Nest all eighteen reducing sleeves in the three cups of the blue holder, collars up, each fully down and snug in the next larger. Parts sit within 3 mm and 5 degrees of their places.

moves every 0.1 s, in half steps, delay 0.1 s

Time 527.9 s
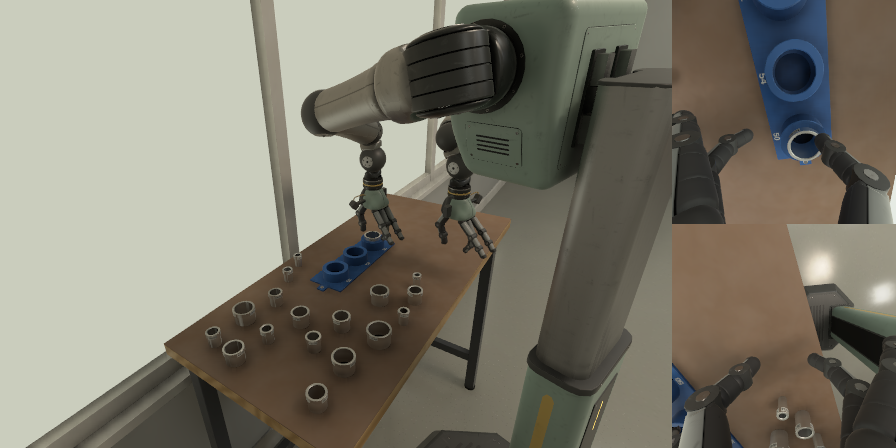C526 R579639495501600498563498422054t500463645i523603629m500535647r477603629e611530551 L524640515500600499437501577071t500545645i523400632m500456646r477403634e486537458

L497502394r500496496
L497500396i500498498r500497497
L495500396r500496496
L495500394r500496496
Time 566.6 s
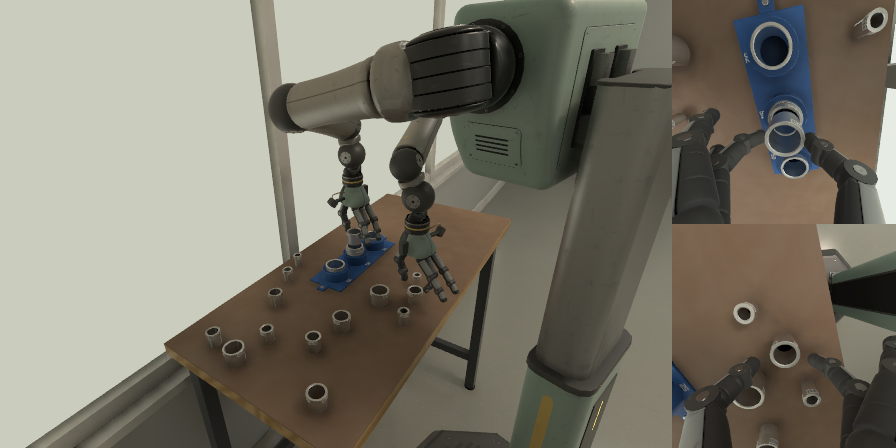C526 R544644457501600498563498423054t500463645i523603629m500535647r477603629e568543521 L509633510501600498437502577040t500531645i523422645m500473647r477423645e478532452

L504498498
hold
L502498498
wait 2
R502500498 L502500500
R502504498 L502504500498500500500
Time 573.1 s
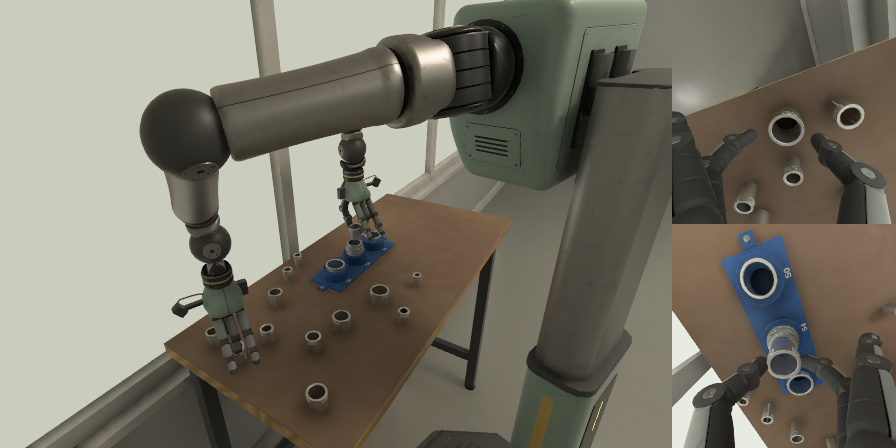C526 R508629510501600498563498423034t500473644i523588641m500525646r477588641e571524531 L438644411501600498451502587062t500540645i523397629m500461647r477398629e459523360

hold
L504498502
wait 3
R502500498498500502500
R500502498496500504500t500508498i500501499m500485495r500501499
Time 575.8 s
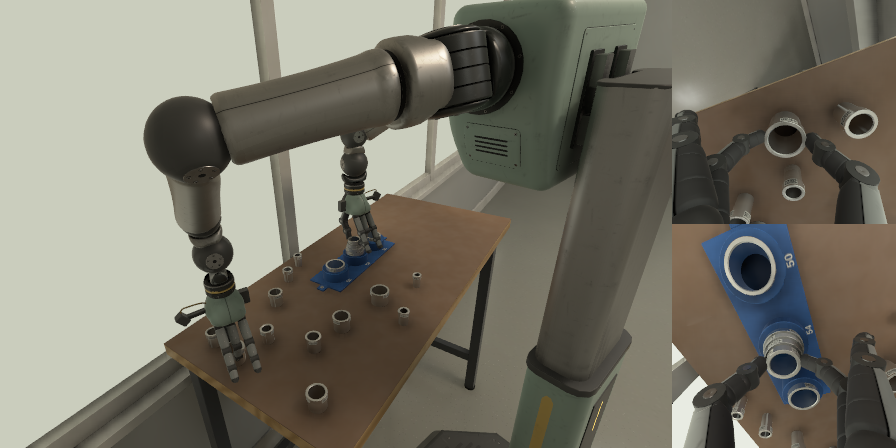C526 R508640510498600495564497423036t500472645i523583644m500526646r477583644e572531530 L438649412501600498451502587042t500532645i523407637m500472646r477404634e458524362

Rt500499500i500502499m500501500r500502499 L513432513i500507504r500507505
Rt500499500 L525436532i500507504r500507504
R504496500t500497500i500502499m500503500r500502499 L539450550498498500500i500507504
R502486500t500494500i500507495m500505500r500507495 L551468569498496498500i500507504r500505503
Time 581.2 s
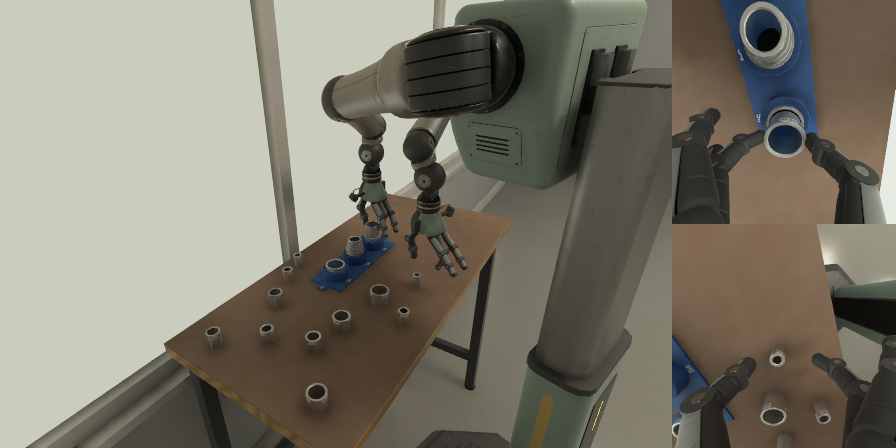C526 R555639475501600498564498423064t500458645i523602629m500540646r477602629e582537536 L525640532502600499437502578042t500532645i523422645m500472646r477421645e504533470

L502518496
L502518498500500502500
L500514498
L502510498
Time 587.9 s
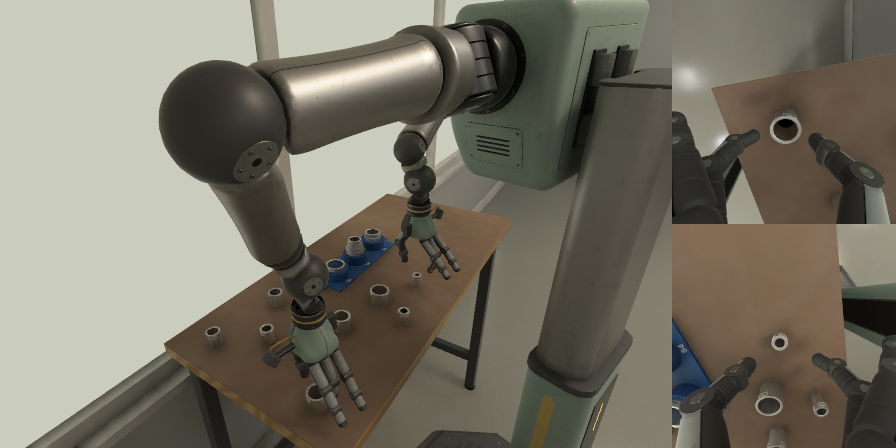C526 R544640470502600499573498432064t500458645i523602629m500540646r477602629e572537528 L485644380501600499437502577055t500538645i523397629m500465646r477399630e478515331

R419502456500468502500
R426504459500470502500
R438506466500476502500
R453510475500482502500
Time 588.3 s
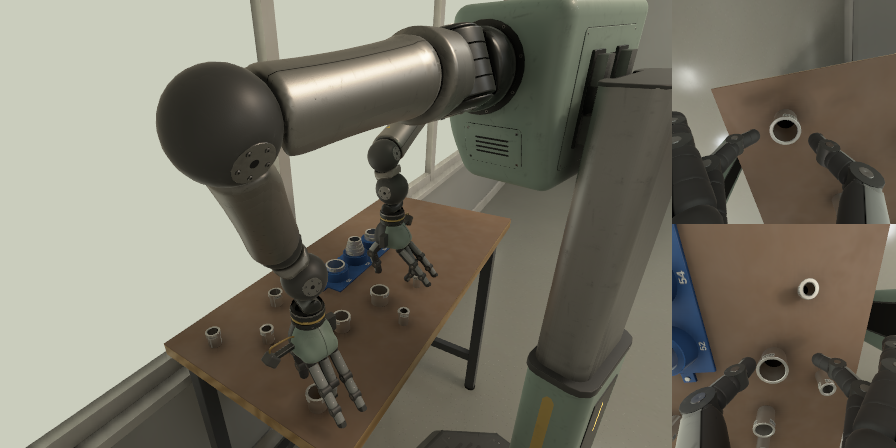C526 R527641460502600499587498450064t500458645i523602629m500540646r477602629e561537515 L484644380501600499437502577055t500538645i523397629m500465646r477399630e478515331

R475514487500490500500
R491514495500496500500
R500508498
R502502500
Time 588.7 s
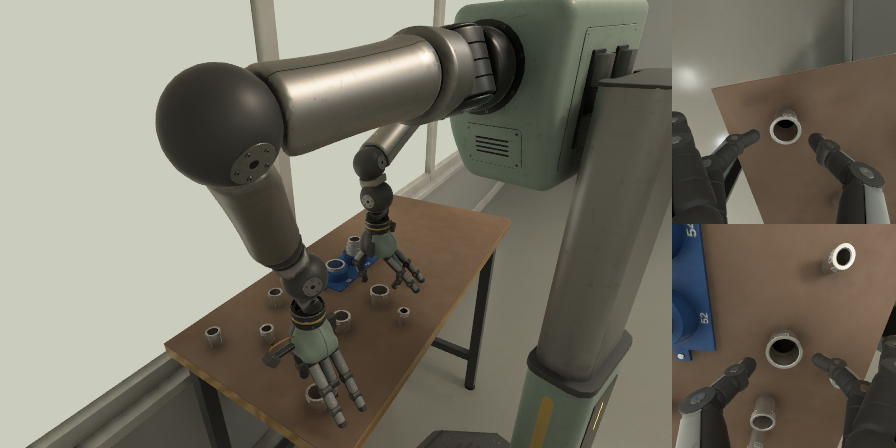C526 R521644458503600499590497456064t500458645i523602629m500540646r477602629e558538511 L485644380501600499437502577055t500538645i523397629m500465646r477399630e478515331

hold
R504500500
hold
hold
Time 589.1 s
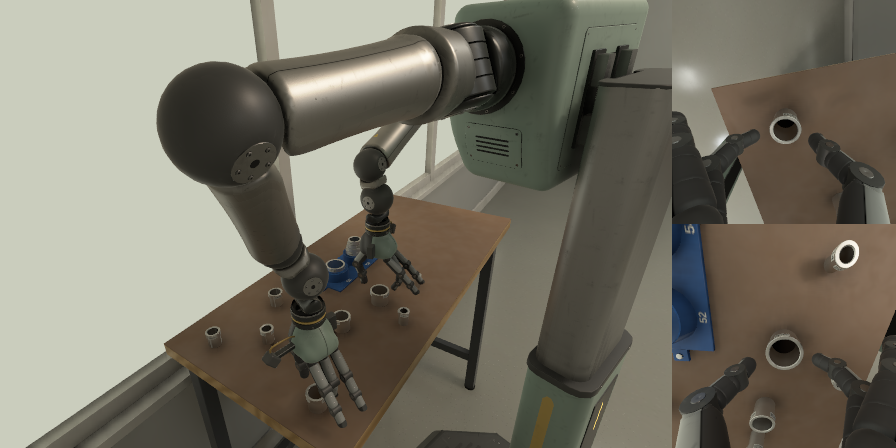C526 R521644458502600499590498456064t500458645i523602629m500540646r477602629e558538511 L485644380501600499437502577055t500538645i523397629m500465646r477399630e478515331

hold
hold
hold
R504498502
R504498504
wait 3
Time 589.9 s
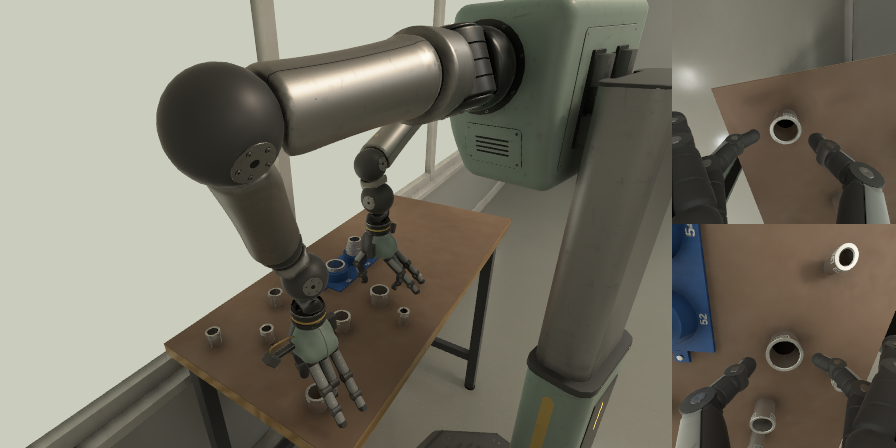C526 R521644458502600499590498456064t500458645i523602629m500540646r477602629e559538511 L485644380501600499437502577055t500538645i523397629m500465646r477399630e478515331

R502506498t500501500m500499500
R502514498t500502500m500498500
R502518500m500497500
R502518500t500505500i500497503m500492500r500497503
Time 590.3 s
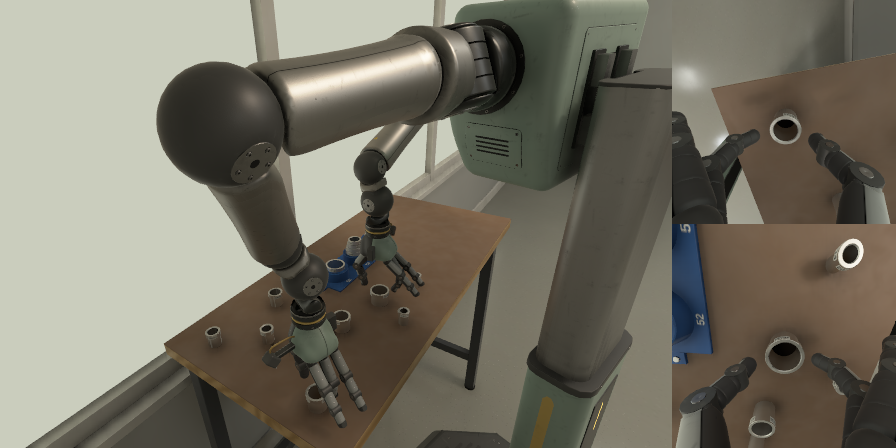C526 R521647458502600499590498456061t500459645i523602629m500539646r477602629e559540510 L485644380501600499437502577055t500538645i523397629m500465646r477399630e478515331

R504516500t500503500i500501500m500498500r500501500
R504512500t500505500m500496500
Rt500505500i500501499m500495500r500501499e495496494
hold
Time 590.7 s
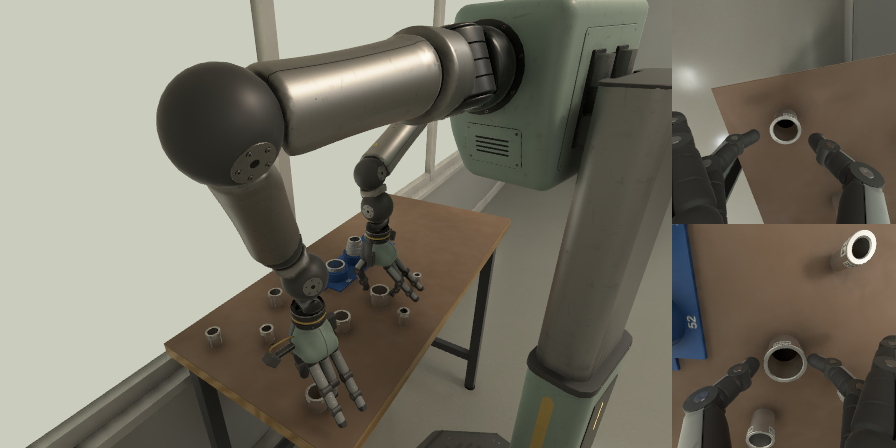C526 R521650458502600499590498456052t500464645i523602630m500533646r477602630e559541510 L485644380501600499437502577055t500538645i523397629m500465646r477399630e478515331

Rt500505500m500499500
Rt500505500m500502500r500501499
Rt500501500m500499500
Rt500503499i500500499m500492499r500500499
Rt500507498i500497503m500486497r500497502
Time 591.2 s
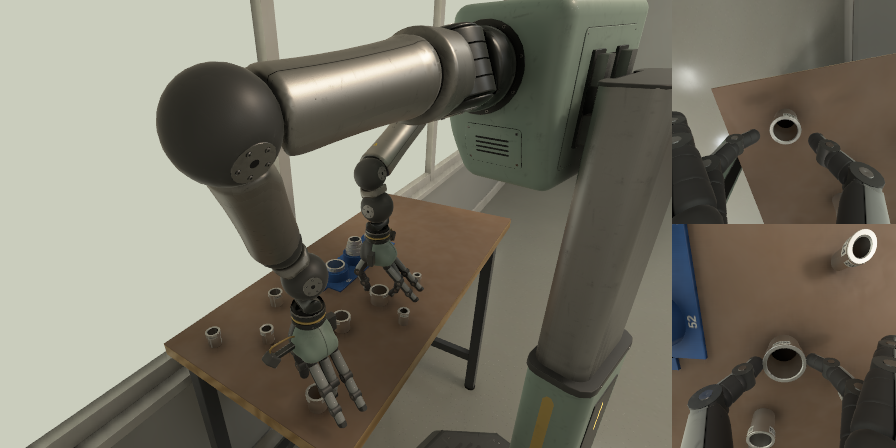C526 R521650458502600499590498456048t500467645i523601630m500533646r477601631e558540509 L485644380501600499437502577055t500538645i523397629m500465646r477399630e478515331

R504496500t500509498i500494505m500484496r500494505
R502486500i500493505m500486497r500494505
R500472500t500510498i500493505m500485497r500495503
R496454504500502500500i500493505m500486497r500496502
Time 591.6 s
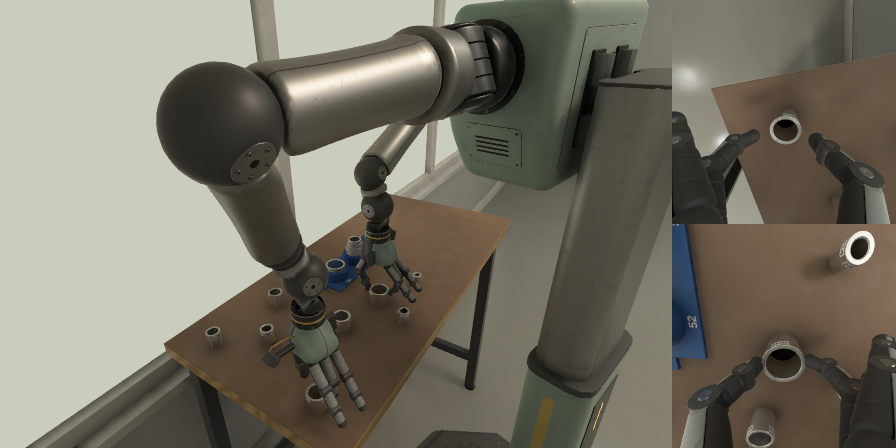C526 R521648458502600499590498456045t500468645i523594636m500530646r477593637e558539510 L485644380501600499437502577055t500538645i523397629m500465646r477399630e478515331

R487444515500506500500i500493504r500497502
R470450537500514500500i500494504r500493504
R450458557500524500500
R435468569500528500500i500495503r500495503
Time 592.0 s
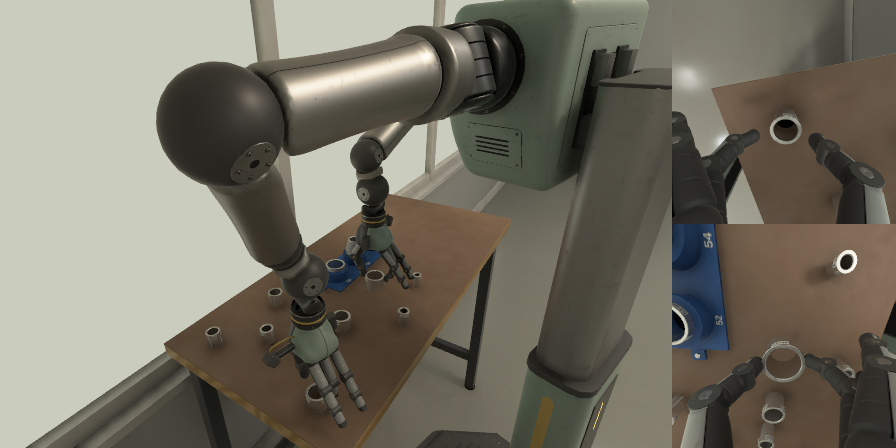C526 R516638464502600499586498449044t500468645i523586641m500530646r477587641e559532514 L485644380501600499437502577055t500538645i523397629m500465646r477399630e478515331

R431478573500530500500i500498501r500496502
R431482575500530502500
R435482571500530502500i500499500
R446488560500526502500r500498501
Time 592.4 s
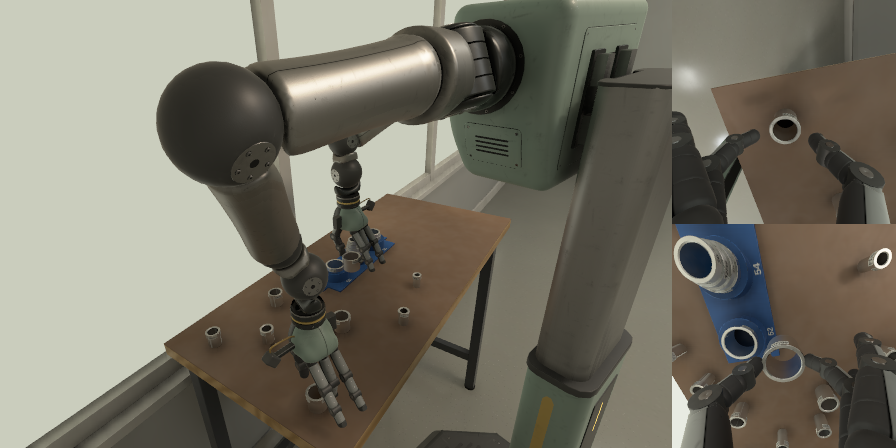C526 R501633480502600498573497431044t500468645i523584643m500530646r477582644e558530513 L484644380501600499437502577055t500538645i523397629m500465646r477399630e478515331

R457496549500520502500i500498501r500498501 L504498500
R477506528502510502500i500497501r500498501
R491510511502504502500
R500508504
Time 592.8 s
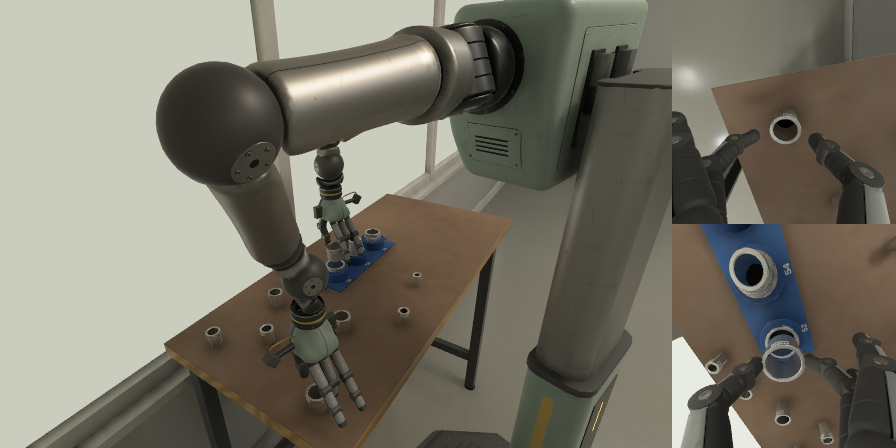C526 R492634488502600498564498423044t500468645i523581644m500530646r477580645e556531510 L485644380501600499437502577055t500538645i523397629m500465646r477399630e478515331

Ri500498501r500499500
R504500500
hold
Rr500499500
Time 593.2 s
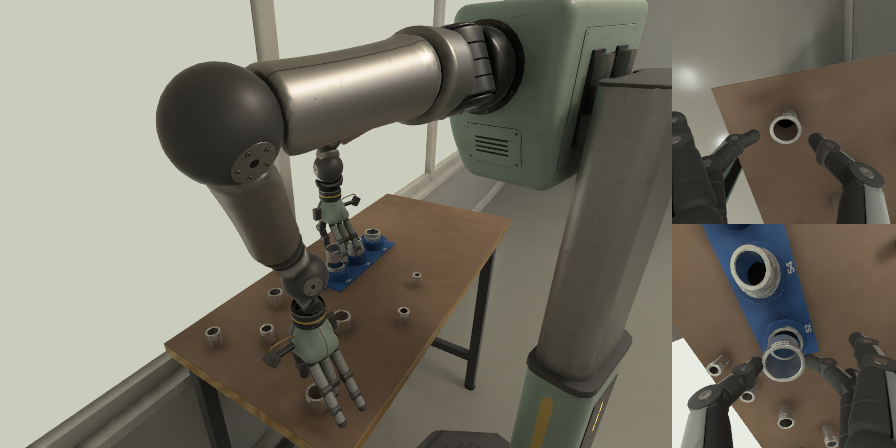C526 R492635489501600499563498423044t500468645i523578645m500530646r477579645e556532509 L485644380501600499437502577055t500538645i523397629m500465646r477399630e478515331

hold
hold
R506498497
R508500497
R506502497 L502500500
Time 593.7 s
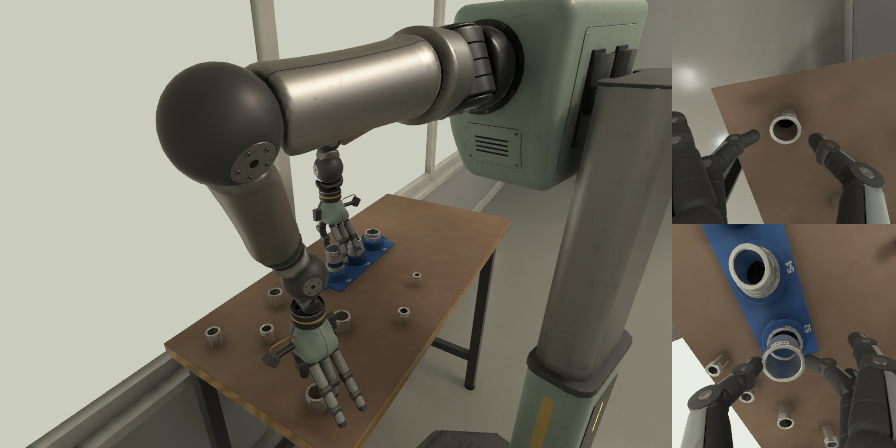C526 R492635488501600499563498423044t500468645i523578645m500530646r477577645e556532510 L485644380501600499437502577055t500538645i523397629m500465646r477399630e478515331

R506504497 L502502500
R506508497 L502506500
R504512500 L502510500t500499500m500501500r500499499
R502512500 L502512500t500497500m500505500
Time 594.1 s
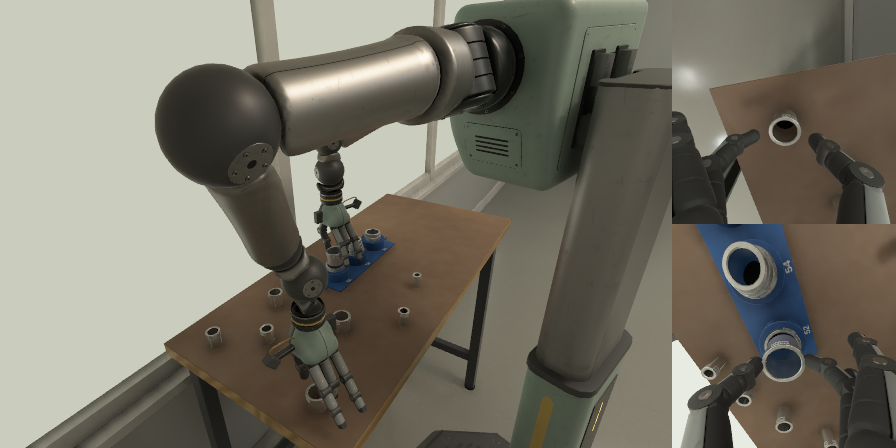C526 R493638488501600499563498423044t500468645i523578645m500530646r477578645e556533509 L484646380501600499437502577055t500538645i523397629m500465646r477399630e476516332

R502512500 L504514498t500499500m500501500
R504514500 L504514500t500499500m500501500
R504516500 L502512500t500495499i500501501m500506499r500499499
R504516500 L502508500t500499500i500500499m500501500r500498498
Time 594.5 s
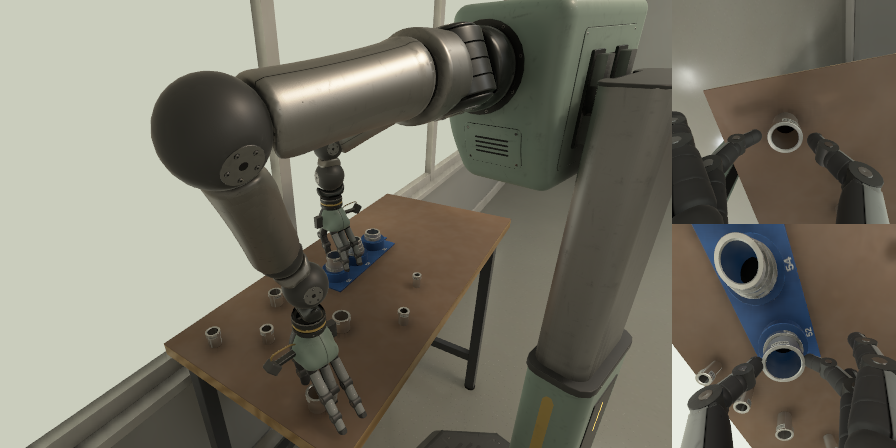C526 R493641488501600499563498423044t500468645i523578645m500530646r477578645e556535507 L484649380501600498437502577050t500536645i523398629m500468646r477399631e474517334

R504516500 L504504500t500496500m500503500
R504514500 L504502500t500496501m500504501
R504510500 L502500500
Lt500495500m500504500
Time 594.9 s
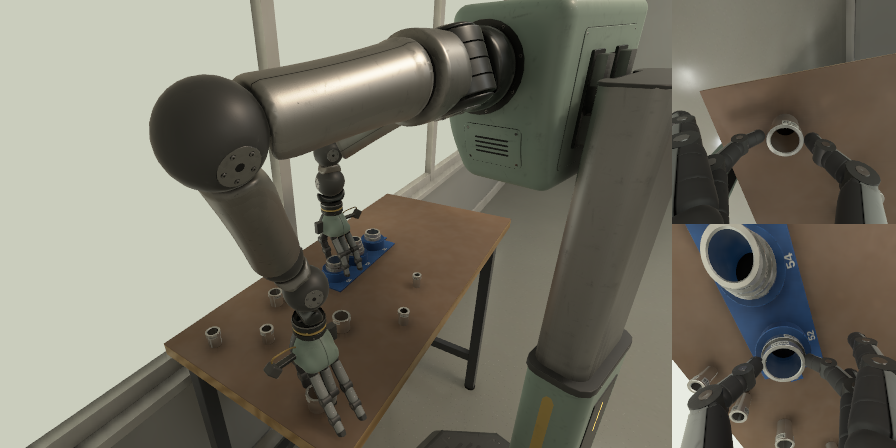C526 R493645488501600499563498423044t500468645i523578645m500530646r477578645e555538506 L485650380501600499437502577042t500532645i523401633m500472647r477400631e474518335

Lt500495500m500505500
Lt500498500m500501500
Lt500496499i500497497m500506499r500498498
R504498500t500508499m500489498 L504496500t500493498i500499499m500511497r500501501
R504500500t500503500m500496500 L504484500t500490497i500503502m500516495r500505504
Rt500499500m500501500 L502470500i500505504r500507505
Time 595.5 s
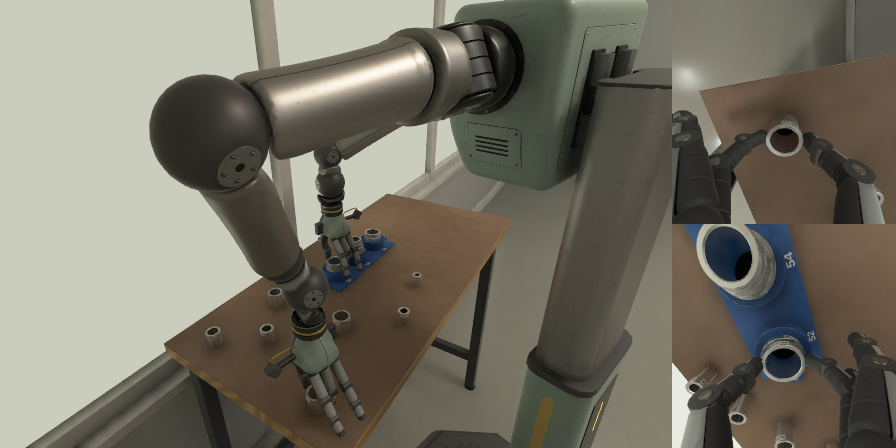C526 R493645488501600499563498423045t500468645i523578645m500530646r477578645e555538506 L485650380501600499437502577037t500529645i523403634m500474647r477401632e474517334

L505452508t500489497i500505503m500516495r500507505e516482484
Rt500499500 L508438519i500503502r500507505
Rt500499500m500501500 L514442543r500507504
Rt500497500m500503500 L516460563i500499500r500507504
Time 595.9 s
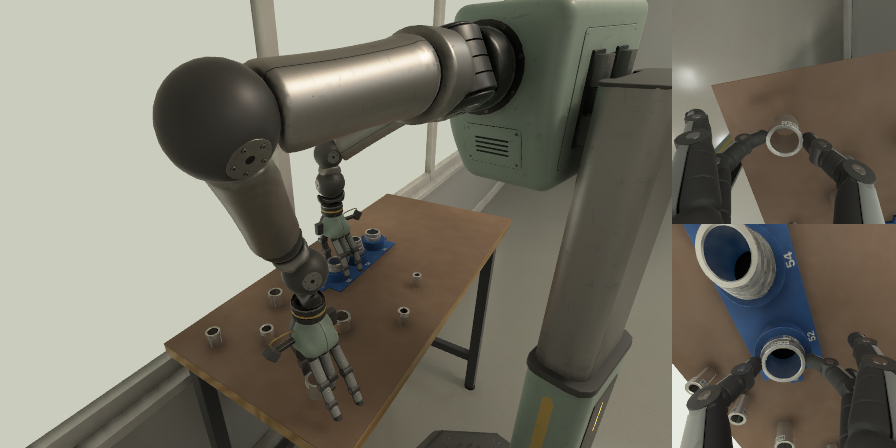C526 R493645488501600499563498423048t500466645i523578645m500532647r477578645e555538506 L485639383501600499437502577036t500528645i523412641m500475646r477409639e477514331

R502488500t500493500i500508496m500506500r500508496 L513478547r500506503
R504476500t500501500i500525484m500498500r500525484 L506492523r500506503
R512466499t500505500m500495500 L515494545i500501500r500506503
R526464497t500505500m500495500 L527492584i500503501r500506503
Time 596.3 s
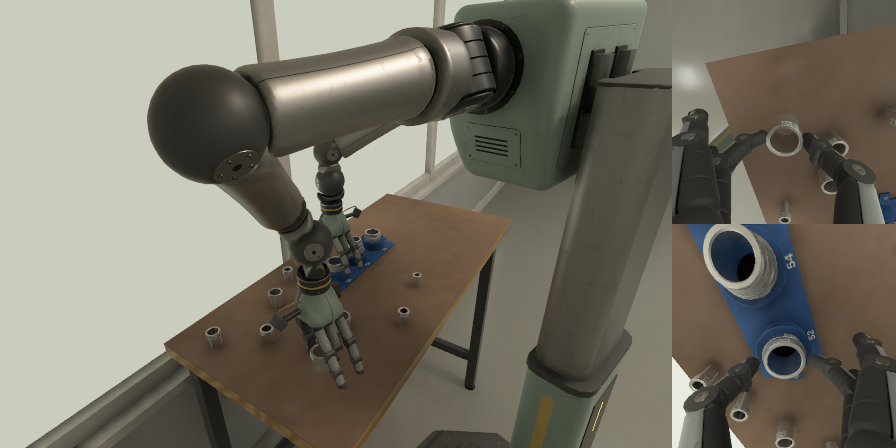C526 R493642488501600499563498423053t500463645i523593637m500534647r477592637e556535509 L487635392501600498436502577036t500528645i523411640m500475646r477417643e471518338

R550474501498500500500t500505500m500495500 L531490605i500504502
R577488502t500505500e537486563 L529490612i500505503
R595496500t500503499i500500499m500495499r500500501e547492566 L529490610i500506503e445536630
R602498498t500501500m500499500r500501500 L529490606
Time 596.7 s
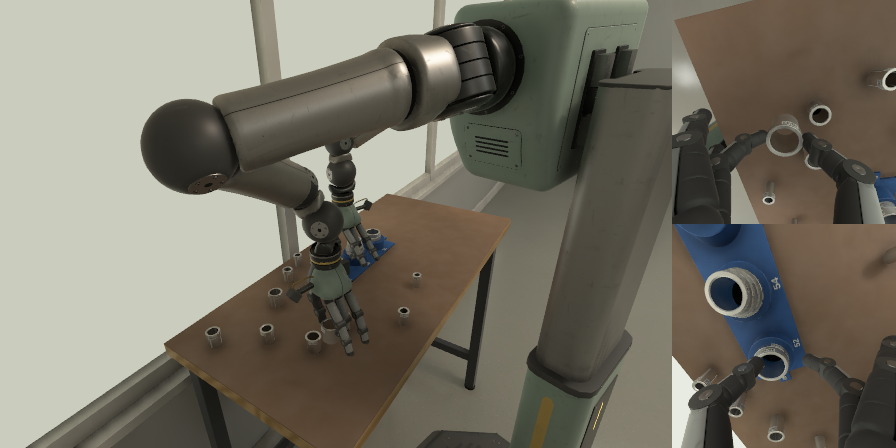C526 R505638488501600498563498423041t500469645i523602629m500528647r477602629e565532522 L493634415501600499437502577036t500528645i523416643m500475646r477422645e458527364

R606500495t500501500m500499500 L528488602
R604500493t500504500i500499501m500494499r500499501 L530488599i500503501
R606502495500500498500t500501500i500501500m500500501r500500499 L531490603
R604504497t500501500m500501500 L529490604e499498629
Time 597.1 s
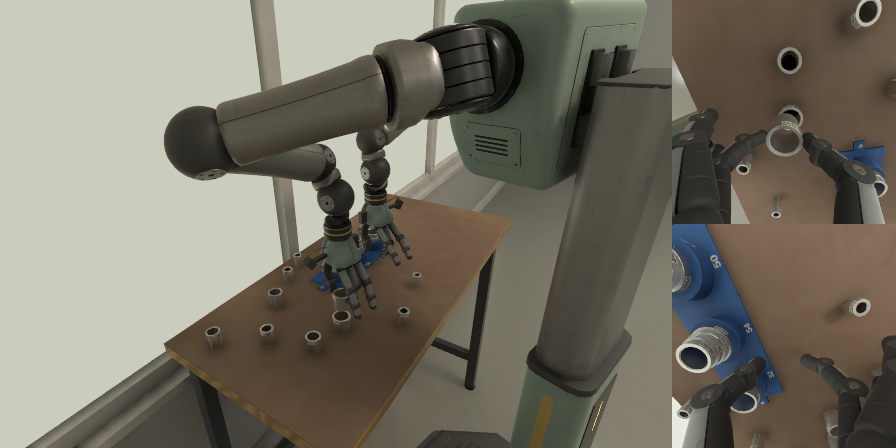C526 R527638487500600498563498423035t500471645i523602629m500524646r477603629e578534534 L500632437501600498437502577036t500528645i523422645m500475646r477422645e454533392

R604504497 L529490608e507484632
R604502499r500502498 L529488608e515476625
R602502500m500501500r500502498 L529490604e524476614
R600502496 L529490604e531482605
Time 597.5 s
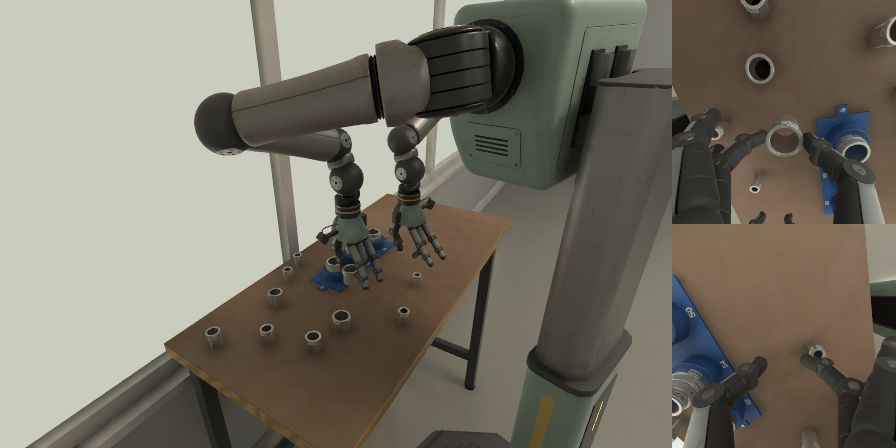C526 R550639487501600498563498423037t500471645i523603629m500526646r477599633e591535542 L506630461501600498437502577036t500528645i523423645m500475646r477422645e457528419

R584500495 L528488602
R570500497r500502498 L529488604
R548500497r500505496 L528490602
R530500497 L529490606e550496581
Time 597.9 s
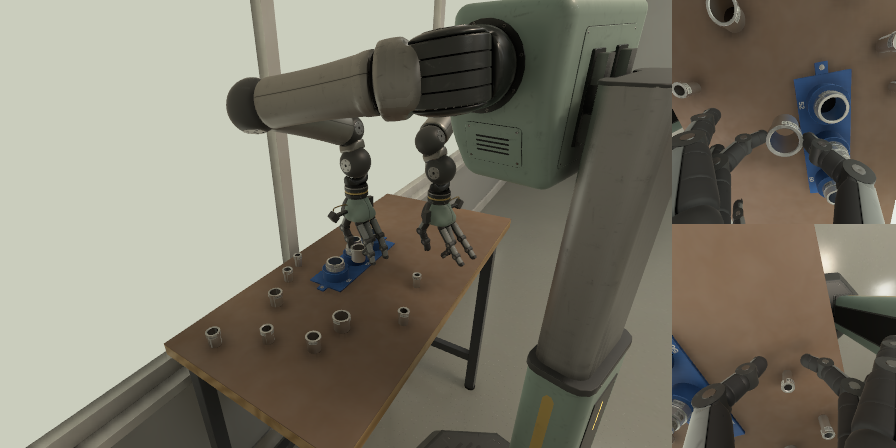C526 R567639487501600498563498423037t500471645i523603629m500527646r477597634e600536546 L512628483501600498437503577036t500528645i523423645m500475646r477422645e466527439

R514500499 L526490602e557474585
R506500499 L527488604e562474580
Rr500502498 L527488606e570488575
L528490602e573496567
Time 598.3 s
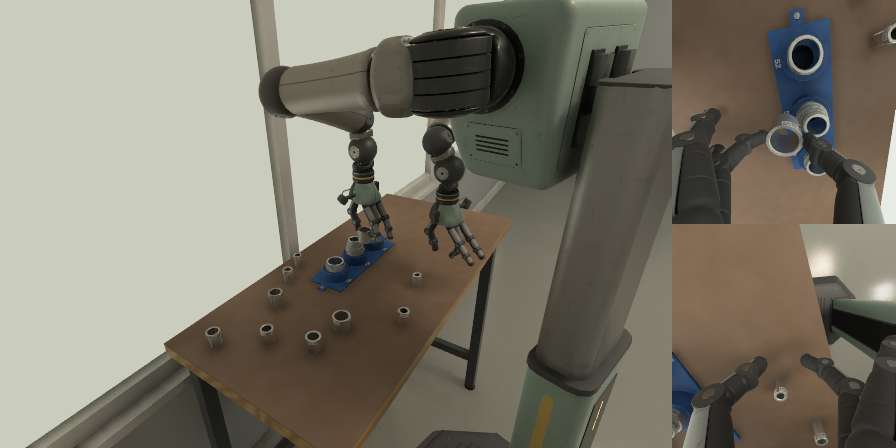C526 R569639487501600498563498423037t500471645i523603629m500527646r477601630e601536546 L518627507501600498437503577036t500528645i523423645m500475646r477422645e480524456

L526494596e579500564
Rr500503498 L523500592
L519514570
Rr500502498 L513530545
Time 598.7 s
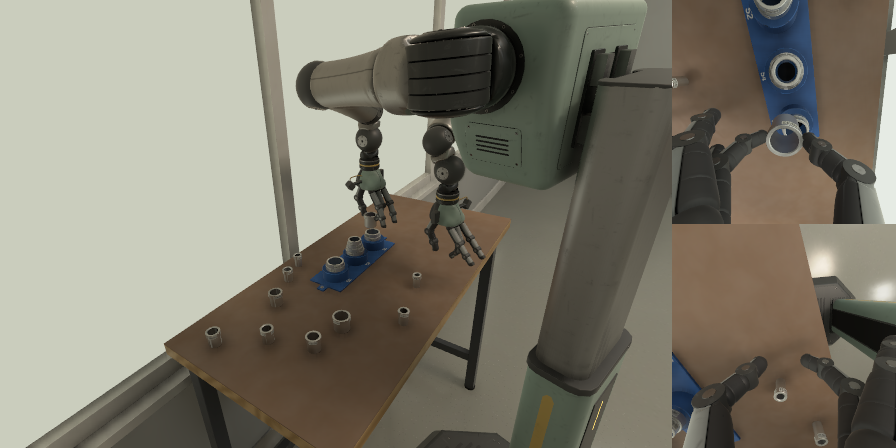C526 R569639487501600498563498423037t500471645i523603629m500527646r477602630e601537546 L523627528501600497437503578036t500528645i523423645m500475646r477422645e498525468

L504530522
L500522504
L500514496
hold
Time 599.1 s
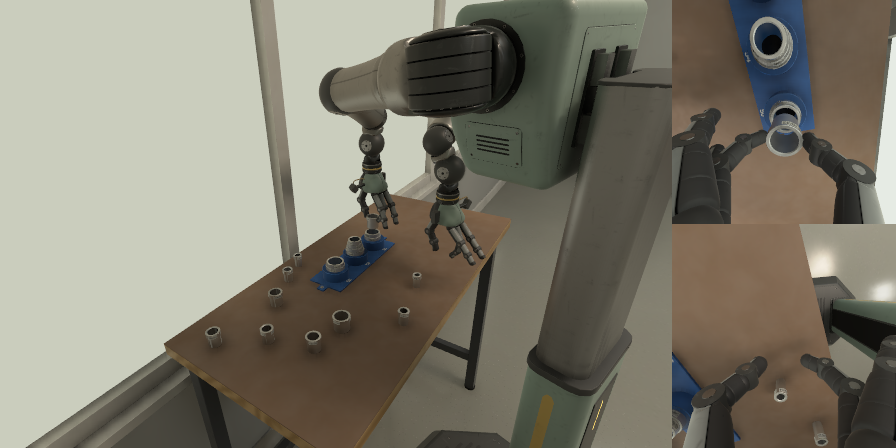C526 R569639487501600498563498423037t500471645i523603629m500527646r477603629e600537546 L525633532501600497437503578036t500528645i523423645m500475646r477422645e503529470

hold
L500498498
hold
hold
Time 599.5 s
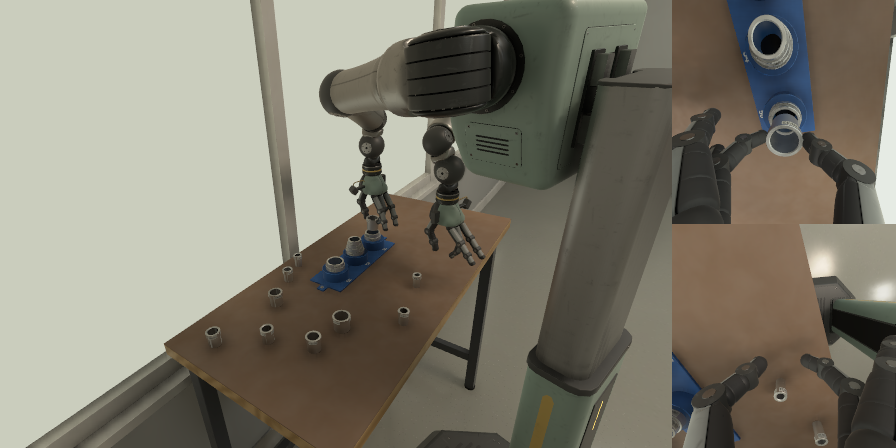C526 R569639487501600498563498423037t500471645i523603629m500527646r477603629e601537546 L525633532501600498437502578036t500528645i523423645m500475646r477422645e503529470

hold
hold
hold
R499498494 L499496492
R497498494
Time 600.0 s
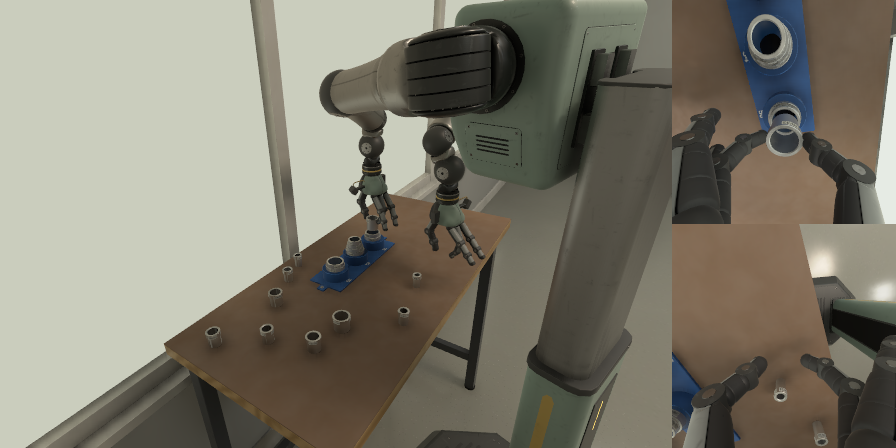C526 R569639487501600498563498423037t500471645i523603629m500527646r477603629e600537546 L525633532501600498437502578036t500528645i523423645m500475646r477422645e502529470

L497498494
L500498496
hold
hold
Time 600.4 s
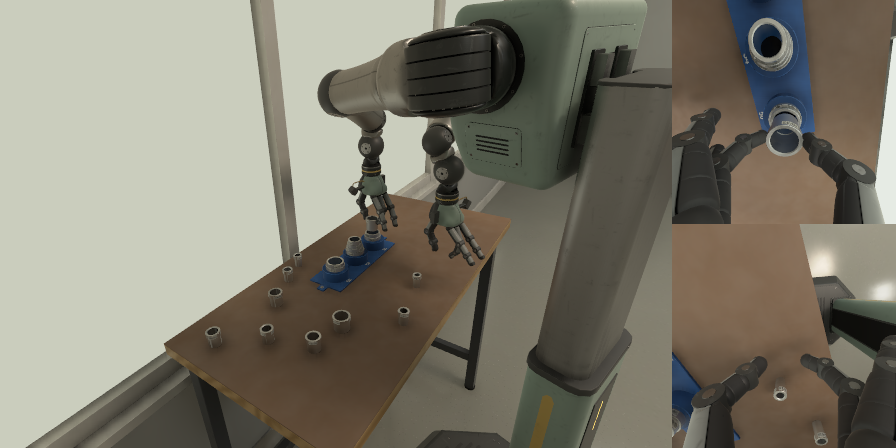C526 R569639486501600498563498423037t500471645i523603629m500527646r477603629e600537546 L524633532501600498437502578036t500528645i523423645m500475646r477422645e502529470

L502500498
L502502498502500498500
L500506498
L500508496
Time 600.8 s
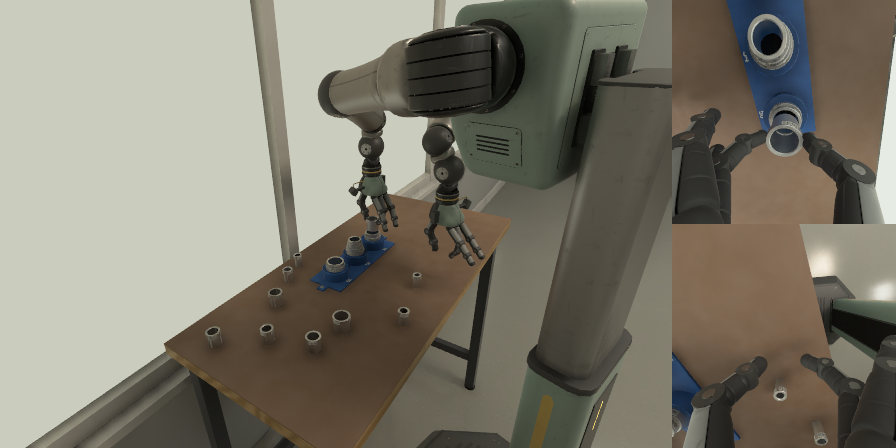C526 R569639486501600498563498423037t500471645i523603629m500527646r477603629e600537546 L524634532502600499437502578036t500528645i523423645m500475646r477422645e502530470

L502510496
L500512496
L500512496
L500514496
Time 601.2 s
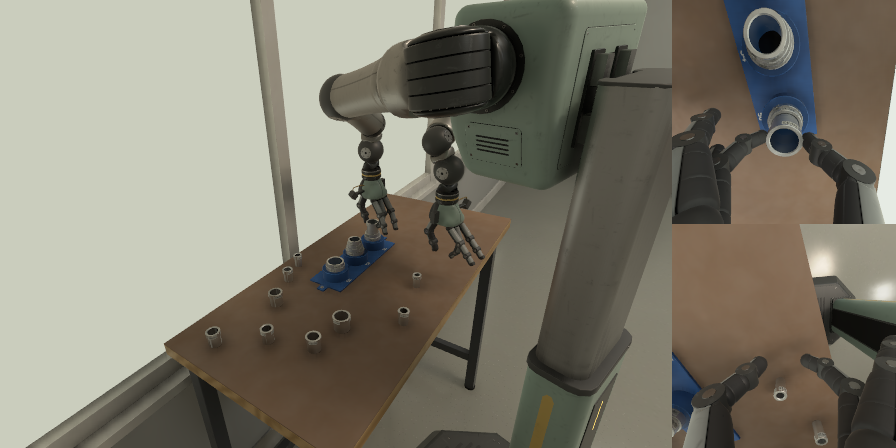C526 R569639486501600498563498423037t500471645i523603629m500527646r477603629e600537546 L525637532502600498437503578036t500528645i523423645m500475646r477422645e503531470

L500516498
L500518496
L500516496
L500510496
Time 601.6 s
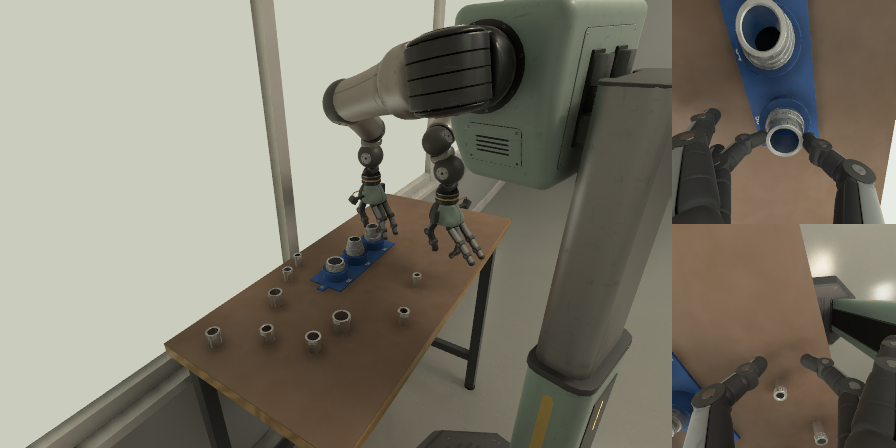C526 R569639486501600498563498423037t500471645i523603629m500527646r477603629e600537546 L524642532502600498437503578036t500528645i523423645m500475646r477422645e505534470

L500504496
hold
hold
L502500496t500491498m500514496
